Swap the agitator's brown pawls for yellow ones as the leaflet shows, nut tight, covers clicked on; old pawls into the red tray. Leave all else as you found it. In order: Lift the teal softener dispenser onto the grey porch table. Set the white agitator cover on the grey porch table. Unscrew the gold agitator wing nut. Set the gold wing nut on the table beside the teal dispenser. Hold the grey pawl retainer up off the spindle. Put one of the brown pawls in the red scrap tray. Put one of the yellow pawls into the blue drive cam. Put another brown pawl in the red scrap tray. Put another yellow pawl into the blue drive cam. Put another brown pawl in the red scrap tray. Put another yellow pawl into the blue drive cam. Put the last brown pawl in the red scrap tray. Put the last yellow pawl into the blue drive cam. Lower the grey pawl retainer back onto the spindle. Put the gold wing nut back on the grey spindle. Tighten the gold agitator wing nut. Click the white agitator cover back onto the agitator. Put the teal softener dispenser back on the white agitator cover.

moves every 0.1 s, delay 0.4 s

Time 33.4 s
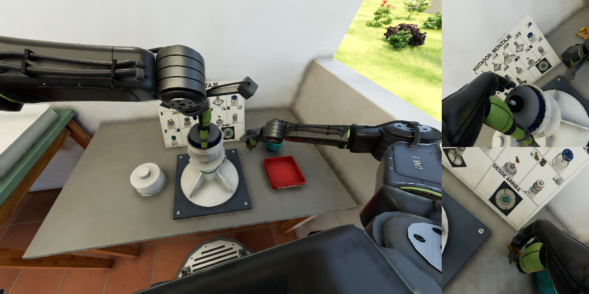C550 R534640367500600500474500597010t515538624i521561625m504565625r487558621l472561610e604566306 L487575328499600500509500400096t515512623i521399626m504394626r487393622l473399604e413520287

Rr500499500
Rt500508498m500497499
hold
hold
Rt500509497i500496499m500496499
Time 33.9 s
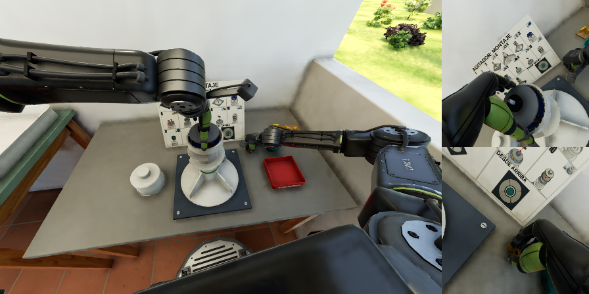C550 R535646367500600501474499597011t515537624i521561625m504565625r487558621l472561610e603570307 L487575328499600501509501400096t515512623i521399626m504394626r487393622l473399604e413520287

Rt500510497i500495499 L498499498
Rt500512496r501498499
hold
Ri499494498m501495498l500499500
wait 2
L500500500
L500501500500500499500
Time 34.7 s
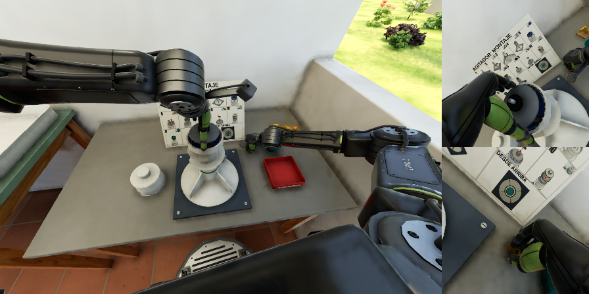C550 R535646367500600501474499597010t515538624i521561625m504565625r488558621l472561610e603570307 L486575328499600501509501400096t515512623i521399626m504394626r487393622l473399604e413520287

L500501500
hold
hold
hold
Lt500496501i500502500m500505500r500505500l499505503
Li500502500
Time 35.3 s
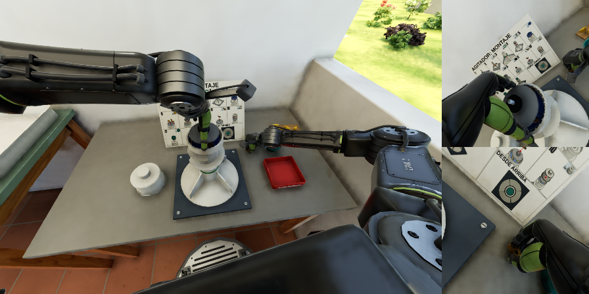C550 R535646367500600501474499597010t515538624i521560625m504565625r488558621l472560610e603570307 L487576328500600500509500400096t515512623i521399626m504394626r487393622l473399604e413521287

Lr500505500l500505502
Lt500494500i500494498m500504499r500505500l500505502
Lm500504499r500505500l500505502
Lt500495500m500505500r500505500l500506501
Lt500495500m500506500r500505500
Lt500494500m500506500r500505500l500504500
Lt500497500m499500500r500505500l500504500
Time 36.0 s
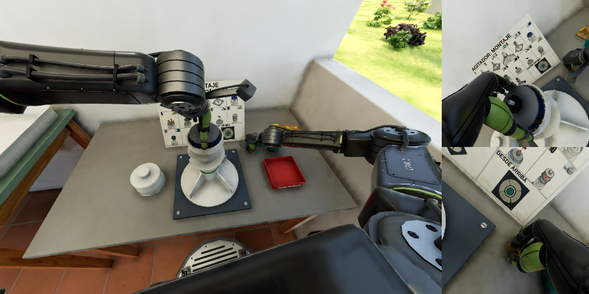C550 R535646367500600501474499597010t515538624i521560625m504565625r488558621l472560610e603570307 L487576328500600500509500400091t515507624i521402627m504399625r488400622l473408608e413521287

Lt499491501i500501500m500502500r500499500l499490498
Lt500482501i500505501m500505500
Lt500475500i500509502m500508500
Lt501476500m500509500
Lt501476499l500499500
